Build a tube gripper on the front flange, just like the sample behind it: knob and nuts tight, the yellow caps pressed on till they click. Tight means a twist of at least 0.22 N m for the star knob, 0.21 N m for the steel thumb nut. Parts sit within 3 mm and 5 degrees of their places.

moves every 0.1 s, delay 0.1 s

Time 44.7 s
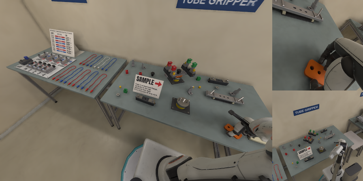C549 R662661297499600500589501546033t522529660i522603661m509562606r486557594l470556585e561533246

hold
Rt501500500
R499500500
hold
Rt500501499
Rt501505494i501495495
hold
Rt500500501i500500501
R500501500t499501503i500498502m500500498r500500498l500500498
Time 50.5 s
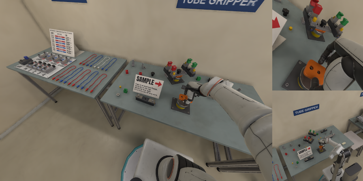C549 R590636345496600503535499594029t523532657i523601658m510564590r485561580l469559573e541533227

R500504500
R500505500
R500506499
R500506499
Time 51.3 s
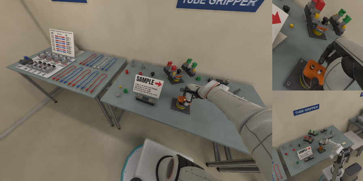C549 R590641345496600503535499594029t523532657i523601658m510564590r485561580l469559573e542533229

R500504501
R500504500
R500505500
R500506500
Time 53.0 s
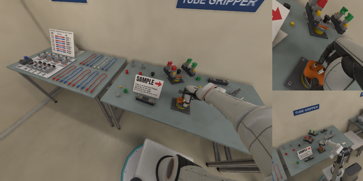C549 R590645346496600503535499594029t523532658i523601659m510564590r485561580l469559573e543532231

R500498499t498497506i498504506m500499502r500499501l500499501
R501494499t498497505i498504506m500499507r500499502l501497504
R501489499i499503504m499499508r500497509l500499503
R503481500t500498502m499500509l501498507
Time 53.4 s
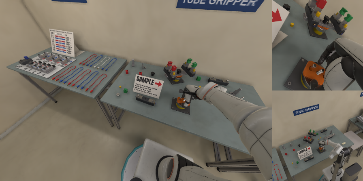C549 R590643346496600503535499594035t520528664i521606666m510563594r486559582l469557575e543533231

R507474501m500500508r500499504l501499506
R519470502t501498501m500499506r500500503l501500504
R532470503499500500500m500499504r500500503l501500502
R544474506l501500502
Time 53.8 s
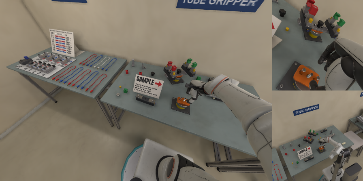C549 R596631347497600503535498594037t521526666i521607667m509562604r486557590l469556581e541533229

R553479508499500499500r500500503l500500502
R558485508l500500502
R558490507l501499501
R561494505l501499501
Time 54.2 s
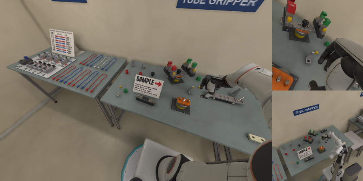C549 R619623350497600502534500594037t522526666i521607667m509562605r486557593l469556584e547532240

R563495505500500498500
R566497507
R564500509500501498500
R565504510
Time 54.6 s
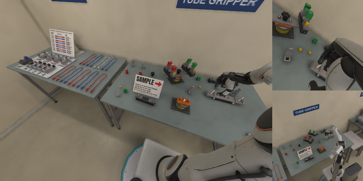C549 R647621353497600501534500594037t521526666i521607667m509562605r486557594l470555585e563534254

R561507510
R556510509500501498500
R549512507
R541515506
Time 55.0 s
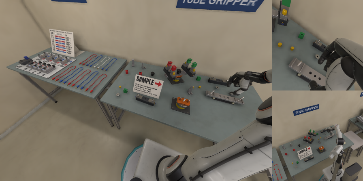C549 R673625357498600500535501594037t521526666i521607667m509562605r486557594l470555585e582543265

R533517505501500498500
R521518504
R511519503
R503515501
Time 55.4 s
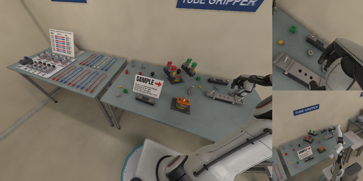C549 R687634359498600500534501594037t521526666i521607667m509562605r486557594l470555585e595552271

R499510500
hold
R498500500
hold
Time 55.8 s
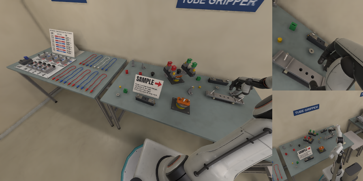C549 R687638359499600500535500594037t521526666i521607667m509562605r486557594l470555585e596553272

hold
hold
hold
R498499499
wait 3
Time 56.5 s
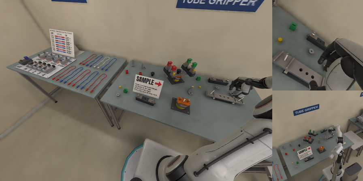C549 R687638359499600500535500594037t521526666i521607667m509562605r486557594l470555585e596552272

Ri500501500
Rt501496503i501506504m500500506
Rt505483509i504519511m499504529
Rt500473511i508532510m498535559
Rt499470506i509530504m499567560
Rt497477500i508514500m502578536
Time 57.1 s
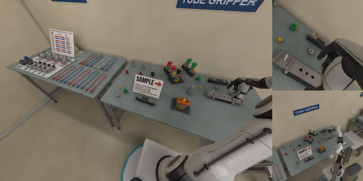C549 R687638359499600500535500594085t523502677i527636679m506581657r486557594l470555585e596552272

Rt501488499i505506499m502544512
Rt499494499i502504499m501523500
Ri501504499
hold
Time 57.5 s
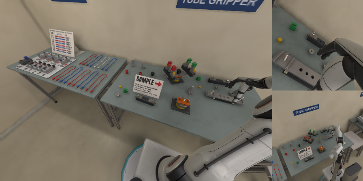C549 R687638359499600500535500594136t522485675i533648677m509646678r486557594l470555585e596552272

R499500500t500502501i500494501m500497500
R498504503500501499500t500508501i500488501m500490500
R496510506t500511501i500486500m500487500
R496518506500501499500t500513501i500489500m500488500
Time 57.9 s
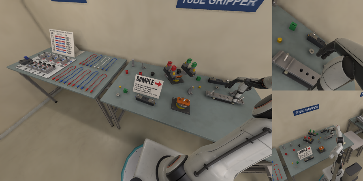C549 R687639361500600500535500594130t521489676i534638678m509641678r486557594l470555585e595552272

R497524505i500488500m500488500
R498524502i500487500m500488500
R499521499t500503498i500488500m500488500
R500515499t500509499i500495500m500488500
